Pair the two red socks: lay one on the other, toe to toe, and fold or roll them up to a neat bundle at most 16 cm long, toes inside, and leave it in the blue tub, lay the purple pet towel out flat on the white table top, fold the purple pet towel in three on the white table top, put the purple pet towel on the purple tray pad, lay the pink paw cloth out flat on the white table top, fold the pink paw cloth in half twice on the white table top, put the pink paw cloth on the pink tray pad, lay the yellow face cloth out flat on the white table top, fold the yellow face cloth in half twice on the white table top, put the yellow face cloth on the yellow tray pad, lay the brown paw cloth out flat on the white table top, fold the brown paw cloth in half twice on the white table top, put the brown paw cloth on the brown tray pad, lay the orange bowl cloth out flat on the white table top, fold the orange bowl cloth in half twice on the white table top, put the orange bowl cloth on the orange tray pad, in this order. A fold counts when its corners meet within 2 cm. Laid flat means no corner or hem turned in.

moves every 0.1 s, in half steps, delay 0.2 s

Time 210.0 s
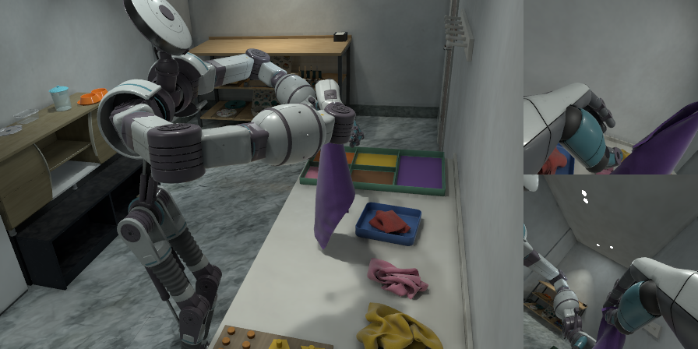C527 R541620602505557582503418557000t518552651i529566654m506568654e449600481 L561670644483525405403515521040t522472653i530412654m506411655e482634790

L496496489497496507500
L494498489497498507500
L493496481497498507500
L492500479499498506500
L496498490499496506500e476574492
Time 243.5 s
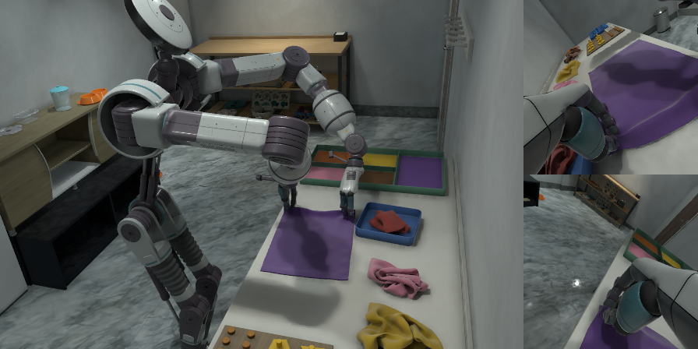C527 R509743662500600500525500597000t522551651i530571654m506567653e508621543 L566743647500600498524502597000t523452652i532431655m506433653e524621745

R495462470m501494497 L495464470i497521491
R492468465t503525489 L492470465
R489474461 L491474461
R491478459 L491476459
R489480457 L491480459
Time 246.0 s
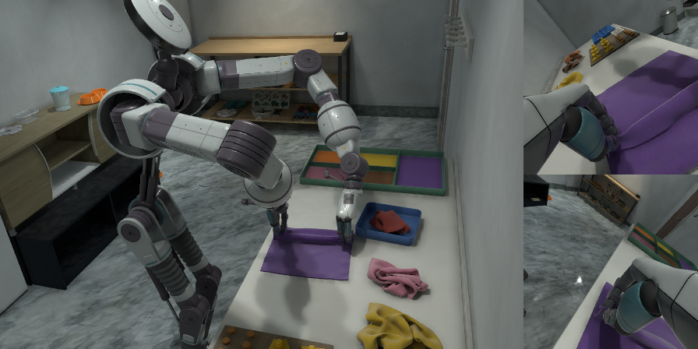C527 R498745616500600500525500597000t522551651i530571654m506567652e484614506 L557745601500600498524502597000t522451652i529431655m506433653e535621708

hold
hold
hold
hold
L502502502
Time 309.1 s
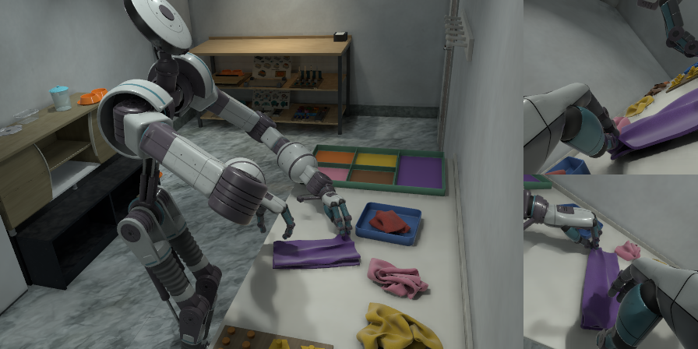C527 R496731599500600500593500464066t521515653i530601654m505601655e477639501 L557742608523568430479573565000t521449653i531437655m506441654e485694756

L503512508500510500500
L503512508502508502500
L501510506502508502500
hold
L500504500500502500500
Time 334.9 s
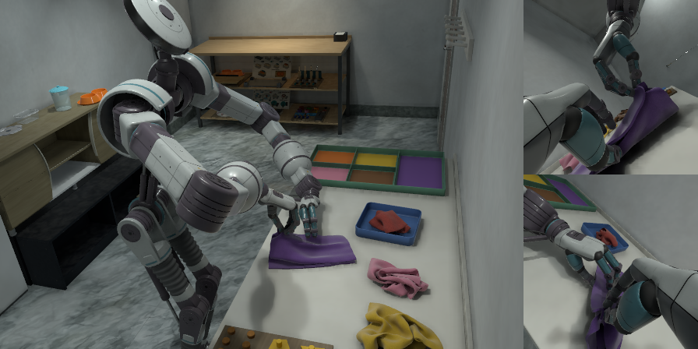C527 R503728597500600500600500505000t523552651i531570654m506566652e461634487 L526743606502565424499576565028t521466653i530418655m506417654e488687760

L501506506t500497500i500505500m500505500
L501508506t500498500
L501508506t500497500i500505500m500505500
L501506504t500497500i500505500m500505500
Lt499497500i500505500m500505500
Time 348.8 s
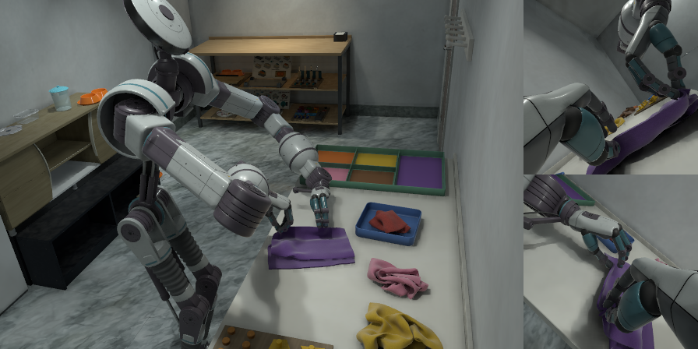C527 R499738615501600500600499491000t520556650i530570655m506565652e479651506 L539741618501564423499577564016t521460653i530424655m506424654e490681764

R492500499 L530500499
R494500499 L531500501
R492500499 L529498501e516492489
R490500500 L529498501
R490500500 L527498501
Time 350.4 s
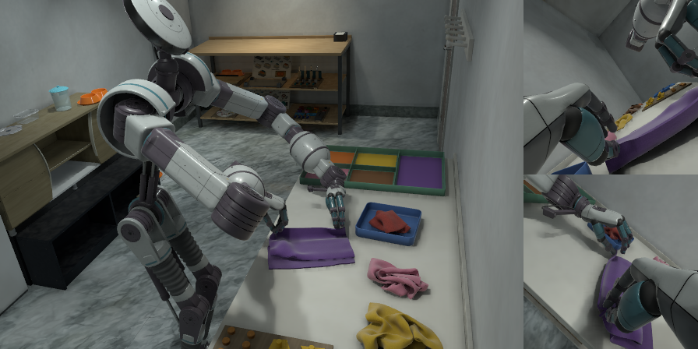C527 R495738614500600500600500491000t520556650i530570655m506565652e477653505 L552740618501565424499576565016t521460653i530424655m506424654e496678759

L510504498520502501500t500502500i500499500m500499500
L510506496524502500500t500504500i500496500m500496500
L509508492526502499500t500501500i500499500m500499500
L507512491526502499500t500504500i500496500m500496500
L504516489524502500500t501501500i500499500m500499500
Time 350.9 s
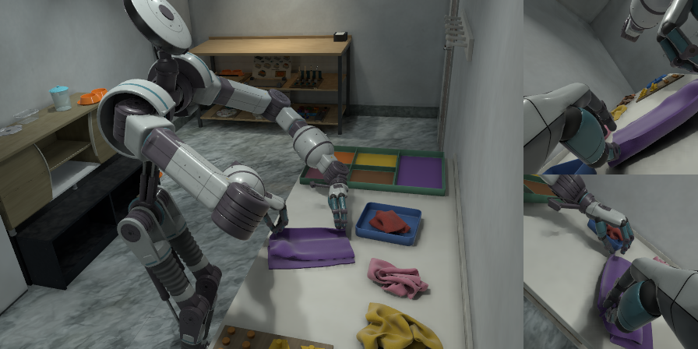C527 R495738614500600500600500491000t520556650i530570655m506565652e477653505 L555742618500576435500565576024t521464653i530420655m506420654e504668757

L502516489518502501500t501503500i500497500m500497500
L501512492514502500500
L501508496t500502500
hold
hold
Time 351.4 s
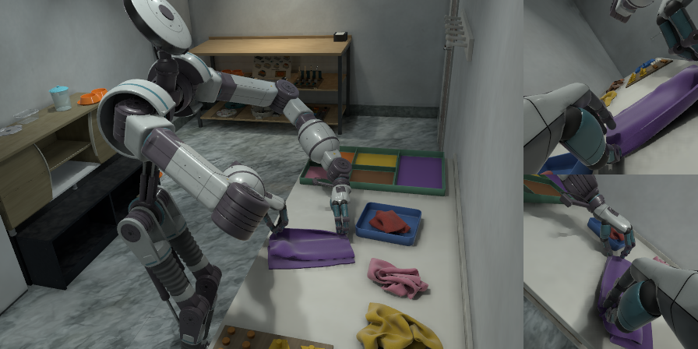C527 R495738614500600500600500491000t520556650i530570655m506565652e477653505 L555746616499586449502551586030t522467653i530416655m506416654e512659752

Lt499502500
L500502500502500500500
L500500502508500501500t499503500
L501498506514500500500
L503498506520500501500
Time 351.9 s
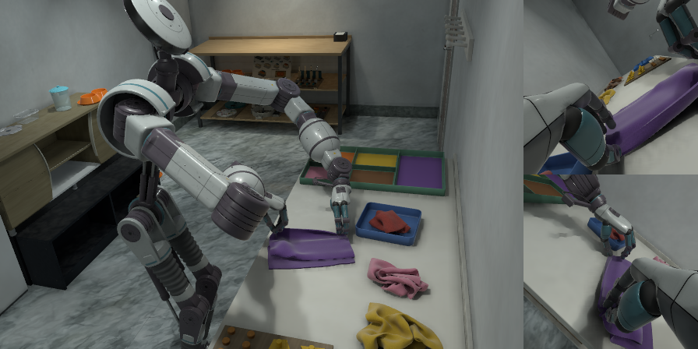C527 R495738614500600500600500491000t520556650i530570655m506565652e477653505 L555746617499588452502548588031t521467653i530416655m506416654e513657752

L501500504526500499500t500503501
L502500500530500499500
L501502496535502500500
L501504496535502500500
L503506495532500498500t499500500
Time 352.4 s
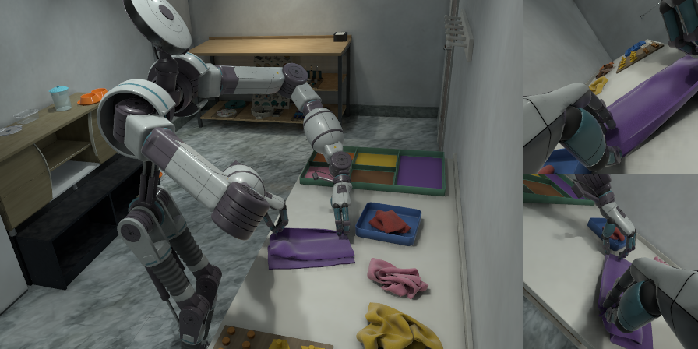C527 R495738614500600500600500491000t520556650i530570655m506565652e477653505 L556747618500596473502527596034t521470654i530416655m506416654e524636741

L502508498526500499500
L502504498520500501500
L500504500
L500502500504500499500
L500502502t500499500
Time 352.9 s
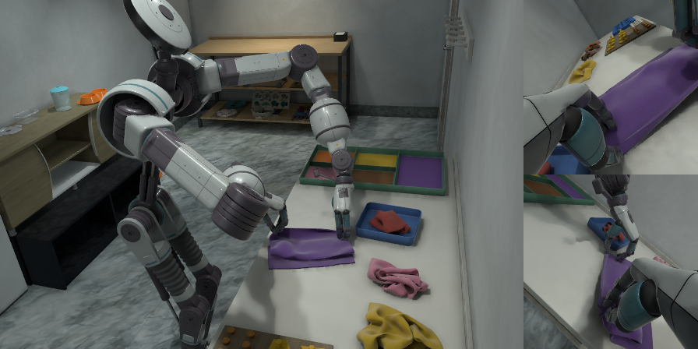C527 R495738614500600500600500491000t520555650i530570655m506565652e477653505 L556748618500600493502507600033t521469653i530416655m506416654e532617723

hold
hold
L500496500t500501500
L500490500
L500486502
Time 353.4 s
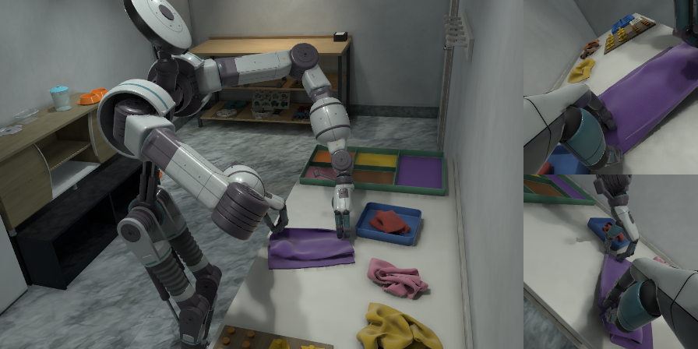C527 R495738614500600500600500491000t520555650i530570655m506565652e477653505 L556748618500600493502507600032t521468653i530416655m506416654e532616723

L501484504
L501482506
L499484508t500499500
L500488514
L501492516
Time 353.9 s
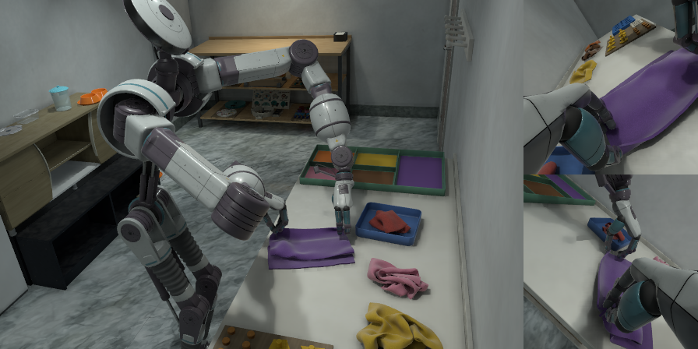C527 R495738614500600500600500491000t520556650i530570655m506565652e477653505 L556744619500600493502507600033t521469653i530416655m506416654e532612724

L501494516
L498498513
hold
hold
L500500500
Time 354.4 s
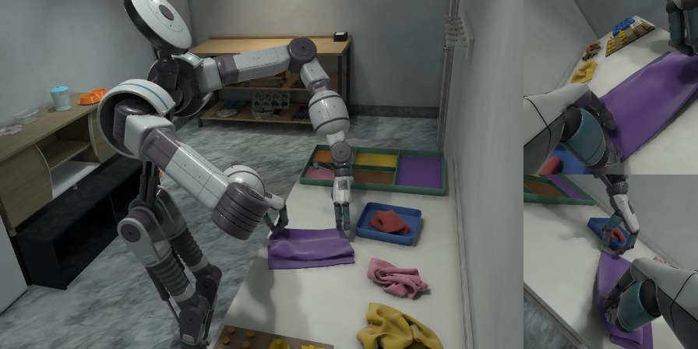C527 R495738614500600500600500491000t520556650i530570655m506565652e477653505 L556743623500600493502507600032t521468653i530416655m506416654e531611727

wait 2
L496500499502496500500
L489502498504490499500t500501500
L485506495506486501500
L485512496508482501500
L489514498508482501500e506476464
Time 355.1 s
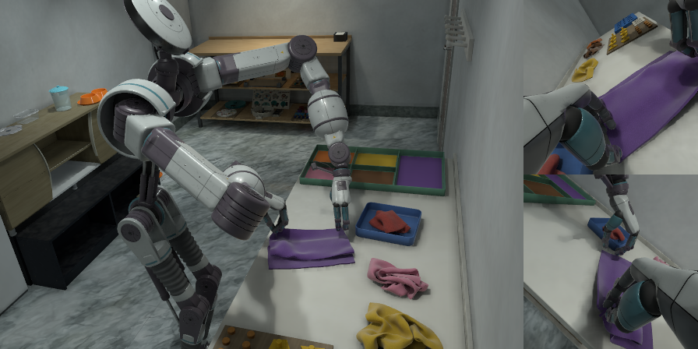C527 R495738614500600500600500491000t520556650i530570655m506565652e477653505 L554743623500600495496505600032t521469653i530416655m506416654e531608724

L496514499506486499500
L498512498504490499500
L498516498
L498520498
L498520498
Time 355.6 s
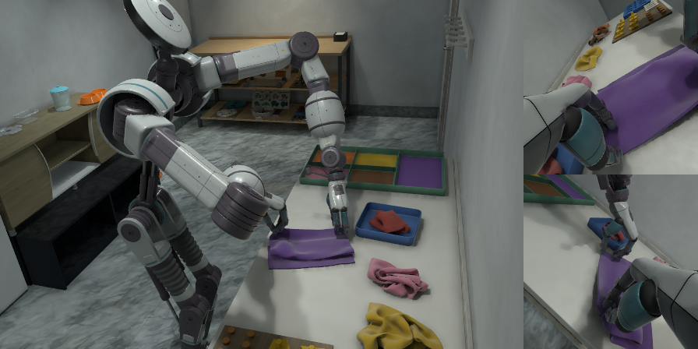C527 R495738614500600500600500491000t520556650i530570655m506565652e477653505 L553747622500600500485500599033t521469653i530416655m506416654e533604716

L500514500
Li500499500
hold
hold
Lt500499500
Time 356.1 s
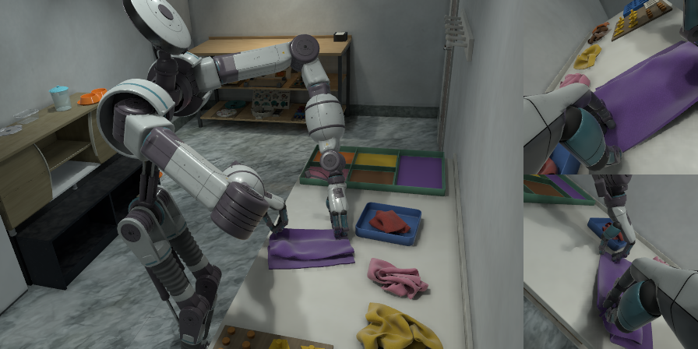C527 R494738614500600500600500491000t520556650i530570655m506565652e477653505 L553749622501600500485500599032t521469653i530416654m506416654e533607716

R502500500 L500506502t500495500i500503501m500503501
L501506504t500494500m500504501
Li500504500m500505500
L499508506t500495500i500507500m500506500
Lt500495500i500507500m500506500
L499506508i500506500m500505500
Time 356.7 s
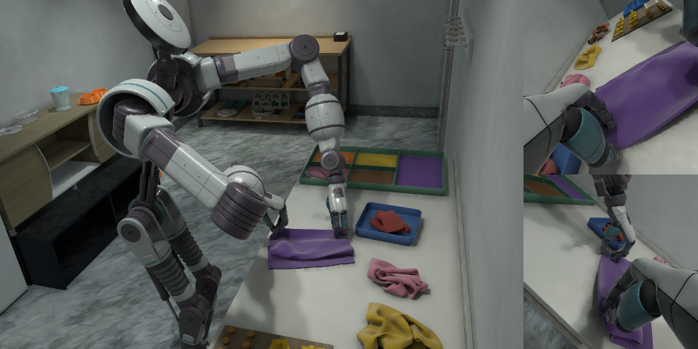C527 R494738614500600500600500491000t520556650i530570655m506565652e477653505 L553749622501600500485501599022t521463653i530419655m506421655e533607717

L499508508t500495500i500508499m500506500
L499508508t500495500i500503499m500506500
Lt500495500m500506500
Lt500494500m500506500
Lt499494500m500506500
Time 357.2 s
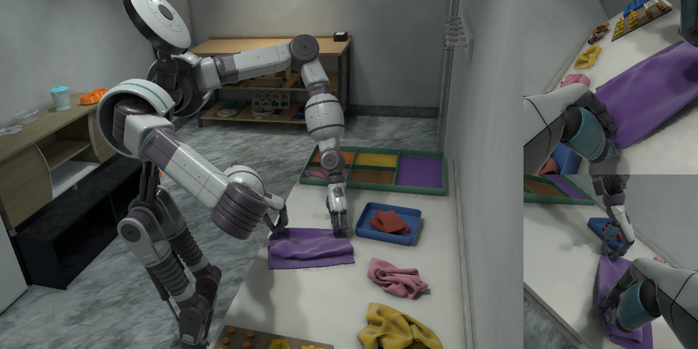C527 R495738614500600500600500491000t520556650i530570655m506565652e477653505 L552749623501600500485501599009t522457654i530425655m506430655e533607718

Lt499494499m500506499
Lt500493499m500503499
Lt500493499m500500499
Lt500495499
Lt501488496i500507498m500506498
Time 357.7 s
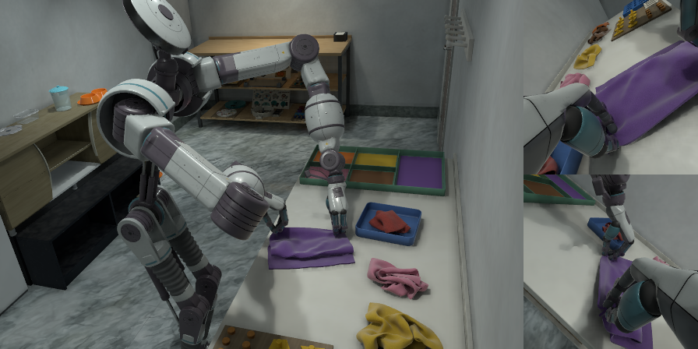C527 R495738614501600500600500491000t520555650i530570655m506565652e477653505 L552749623501600500485500599002t522452654i530425654m506433655e533606717

Lt502477490i500515495m500510496
Lt503468485i499520492m501513494
L500502502t502474488i499515494m501511495
L500496502t502478491i499512495m501509496
L500488500t501481492i500508497m500508496
L500478498t500485494i500504499m500508497
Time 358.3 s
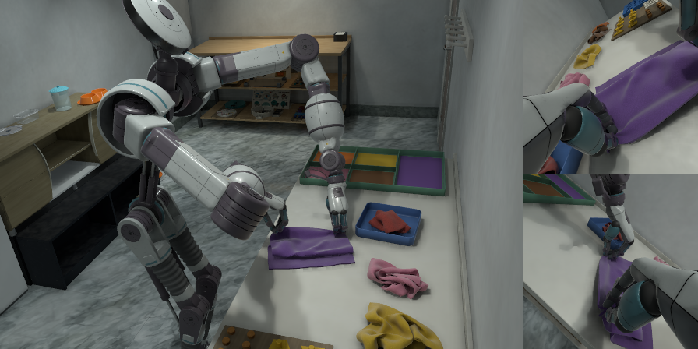C527 R495738614500600500600500491000t520555650i530570655m506565652e477653505 L552749623501600500485500599000t523446652i529433652m506434655e533606717

L500470498t500487495e496480511
L499468496t500488495i500503499m501507497
L497466496t500489496
L497464494e493476509
L495474495
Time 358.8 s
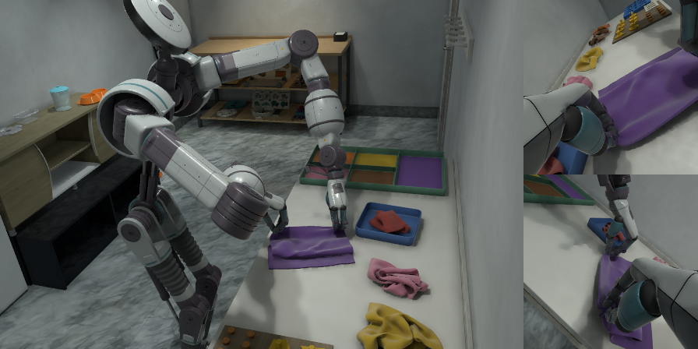C527 R495738614500600500600500491000t520556650i530570655m506565652e477653505 L552743623501600500485500599000t523445652i529433652m505435655e532599718

L497480496
L499486496t499490496i500503499
L498496498
hold
hold
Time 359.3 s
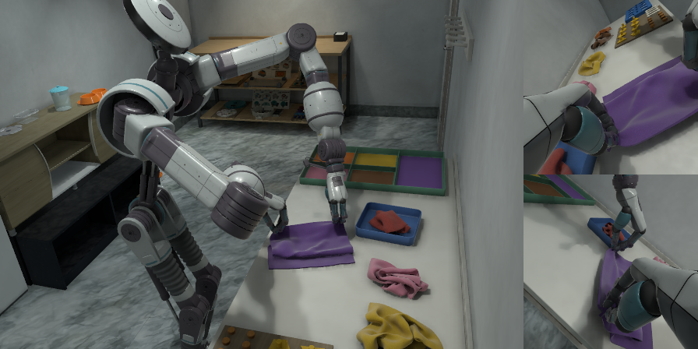C527 R495738614500600500600500491000t520556650i530570655m506565652e477653505 L552737622501600500485500599000t524445652i529433652m505434655e531596718

hold
hold
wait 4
R502500500 L502500500
R504500499 L504500499 B498500500
R506500499 L506500499 B497500500
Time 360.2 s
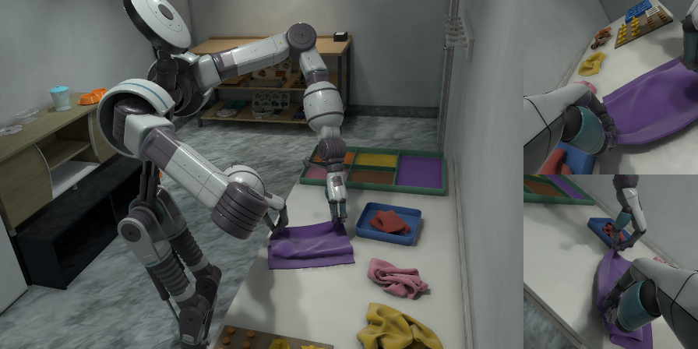C527 R495738614500600500600500491000t520556650i530570655m506565652e477653505 L552737622501600500485500599000t524445652i529433652m505434655e531596719

R508500499 L508500499 B495500500
R510500498 L510500498 B494500500
R512500498 L514500498 B493500500
R516498497 L516500497 B492500500
R520500497 L518500497 B491500500
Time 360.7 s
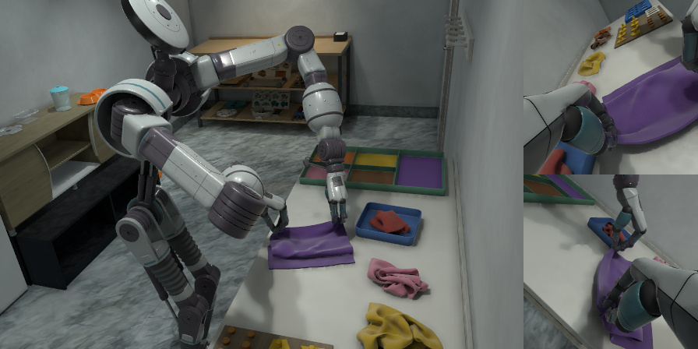C527 R495738614500600500600500491000t520556650i530570655m506565652e474652505 L552737622500600500485500599000t524445652i529433652m505434655e528600722

R520500497 L520500497 B490500500
R519500495e504486497 L522500496 B489500500
R523500494 L524500496 B488500500
R526500496 L525498494 B487500500
R528498495 L527500493 B486500500
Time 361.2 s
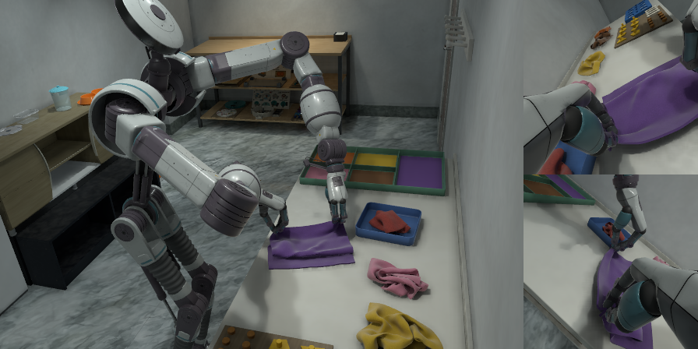C527 R495738614500600500600500491000t520556650i530570655m506565652e469649506 L552737622500600500485500599000t524445652i529433652m505434655e523607727

R527500493 L528502495 B485500500
R529500493 L530500495 B485500500
R530500495e504486499 L532500495 B484500500
R533498494 L533500494 B483500500
R533500494 L533500494 B483500500
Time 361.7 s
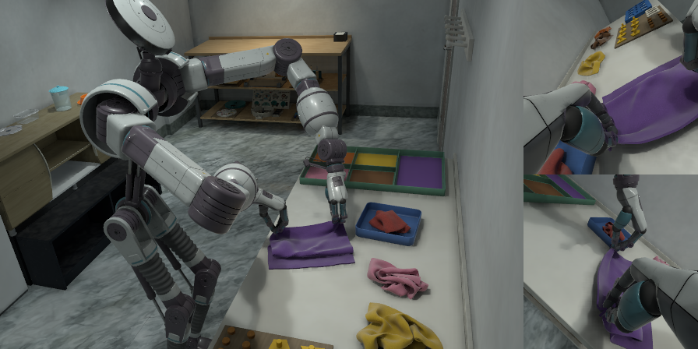C527 R495738614500600500600500491000t520556650i530570655m506565652e463648506 L552737622500600500485500599000t524445652i529433652m505434655e517612730

R533500494 L533498492 B483500500
R533500492 L533500492 B483500500
R533500492e506486501 L533502494 B483500500
R533500492 L533500494 B482500500
R533500494 L533500494 B482500500
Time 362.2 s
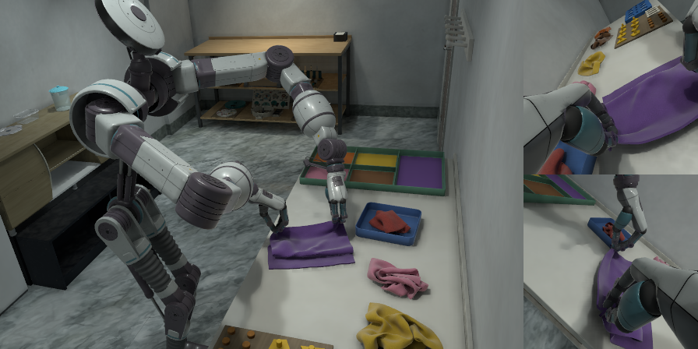C527 R495738614500600500600500491000t520556650i530570655m506565652e454644508 L552737622500600500485500599000t524445652i529433652m505434655e507620731

R533498494 L535498492 B483500500
R533498494 L533500492 B483500500
R533500492 L533500492 B483500500
R533500492e505488503 L532502495 B483500500
R532500495 L530500495 B484500500
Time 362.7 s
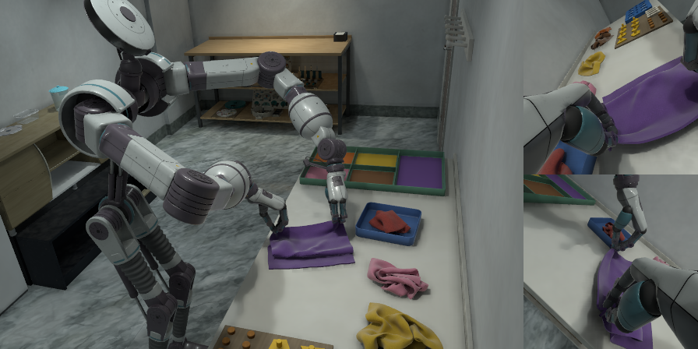C527 R495738614500600500600500491000t520556650i530570655m506565652e445643510 L552737622500600500485500599000t524445652i529433652m505434655e498625730

R530500495 L530500495 B485500500
R528500495 L530502495 B486500500
R527500493 L527502493 B486500500
R525500494 L527498493 B487500500
R523500494 L524500496 B488500500
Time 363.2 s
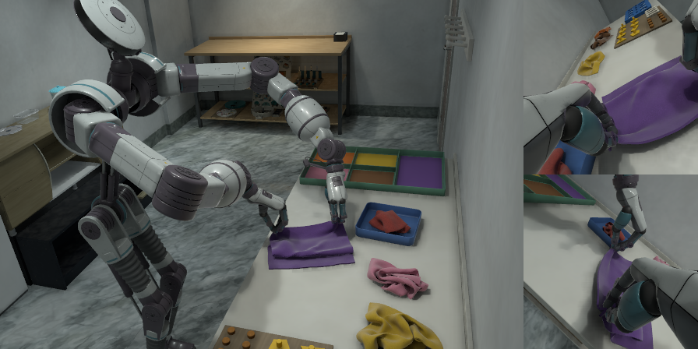C527 R495738614500600500600500491000t520556650i530570655m506565652e439641512 L551737622500600500485500599000t524445652i529433652m505434655e491629727

R520500497e507490503 L520502497 B489500500
R520500497 L520500497 B490500500
R520500497 L518500497 B491500500
R516500497 L516500497 B492500500
R512500498 L511502496 B494500500
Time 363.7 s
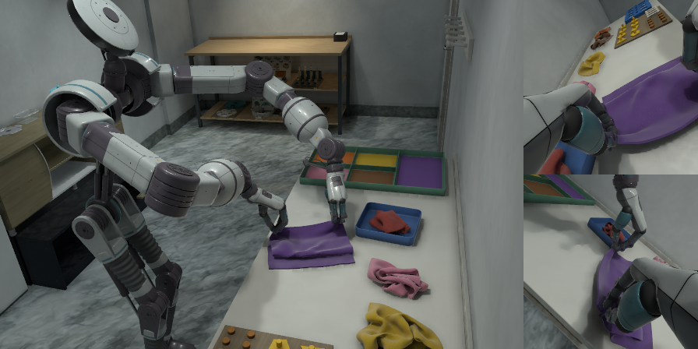C527 R495738614500600500600500491000t520556650i530570655m506565652e434639514 L551737622500600500485500599000t524445652i529433652m505434655e486632725

R510500496 L511500496 B495500500
R508500499 L508500499 B496500500
R506502499 L506500501
B499500500
L502500500
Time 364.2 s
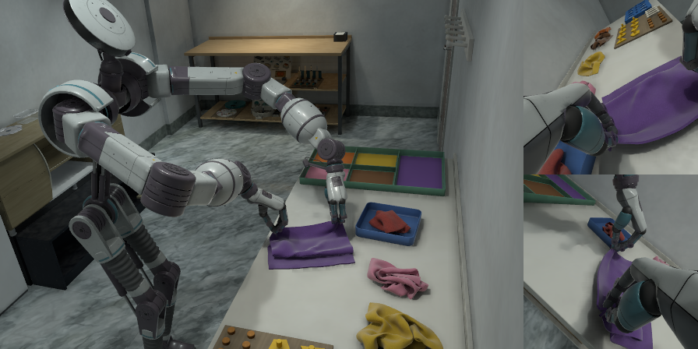C527 R494738614500600500600500491000t520555650i530570655m506565652e432639515 L551737622500600500485500599000t524445652i529433652m505434655e484633724

hold
hold
hold
R499488496500498500500 L497488496494498499500
R498476490500496500500 L496476490487496498500
R498460486500494500500 L496462489481494495500
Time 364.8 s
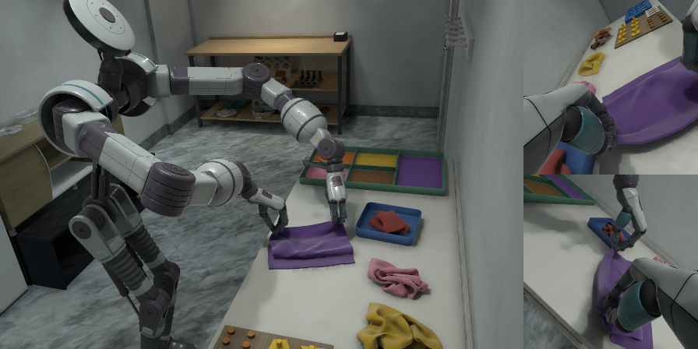C527 R494738614500600500600500491000t520555650i530570655m506565652e432639514 L551737622501600500485500599000t524445652i529433652m505434655e484633725

R495450483500490500500e481460475 L493454485477492494500
R495438481500488500500 L492444487473490495500
R496434478500490500500 L490436490470488493500
R497432480500490502500e473448472 L493434495468488493500
R497430480500488502500 L494432499468488493500
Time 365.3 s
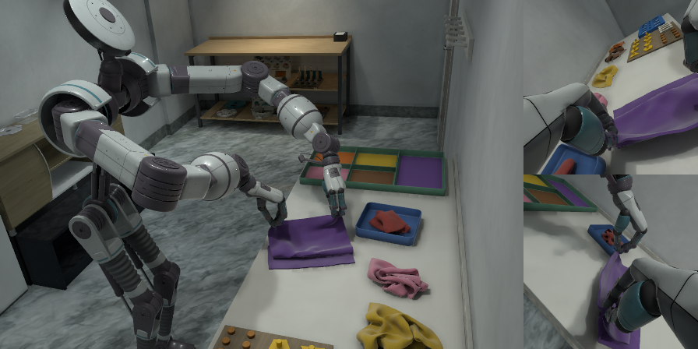C527 R494725610501600500600499499000t520555651i530570655m506565652e426629507 L550725617506598481478520596000t523445652i529433652m505434655e481633737

R498424478500484500500 L495430505472486493500
R500426478500478500500e462442468 L495430507476480490500
R504420475500476500500 L495424509478476490500
R506416475500476502500 L494420511478476490500
R508416474500476502500e459442477 L495420515478476490500
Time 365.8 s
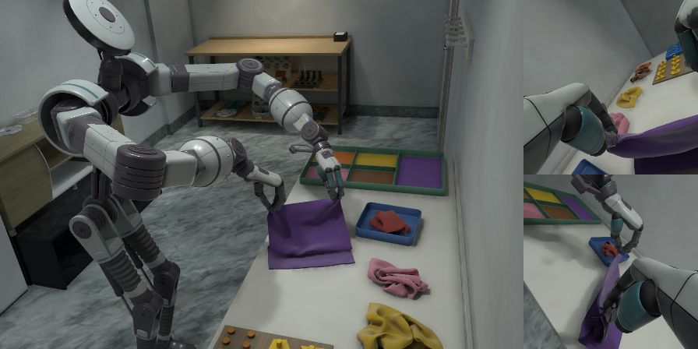C527 R493706604501600500599499514000t520555651i530570655m506565652e417615500 L549706617518590460467544584000t523445652i529433652m505434655e475628752

R512418476500476502500 L495422519480476491500
R515420483500476500500 L494424521480476491500
R516424489500474500500e474452492 L494428523482476491500e485434521
R517430493500472502500 L492434526489476494500
R521432494500470502500 L491432530497476496500
